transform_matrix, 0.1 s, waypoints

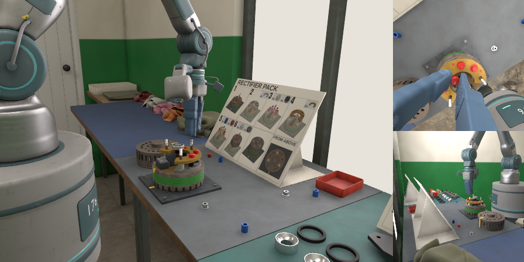R 404 219 156, -5 -11 -99, -45 -89 12, 14. Camera 328 -631 399, 10 96 -27, 99 -11 0
matrix: 0.893 -0.448 -0.048 0.404 -0.451 -0.886 -0.108 0.219 0.006 0.118 -0.993 0.156; gripper: 0.014

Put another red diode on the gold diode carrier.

matrix: 0.885 -0.463 -0.052 0.391 -0.466 -0.878 -0.105 0.235 0.003 0.117 -0.993 0.156; gripper: 0.010
